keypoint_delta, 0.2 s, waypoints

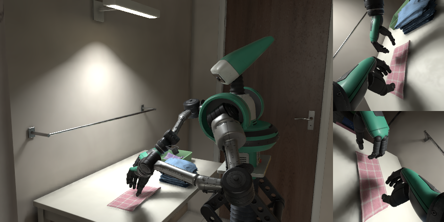R -98 514 1326, -19 98 9, -90 -14 -40, 32, tips 15 23 124, 21 70 125, 4 70 125, -12 71 121, -28 72 109. L -114 518 1178, -29 95 15, 19 21 -96, 32, tips 15 -23 125, 21 -70 125, 4 -70 125, -12 -70 122, -28 -73 109. Base. Camera 1414, 0 15 99, 100 -1 0

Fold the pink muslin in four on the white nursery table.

R478501498509501502508505483t500499500i500500500r500499500l500500500 L500501513497499501514503504t500501500i500500500m500500500r500500500l500500500 B500500500
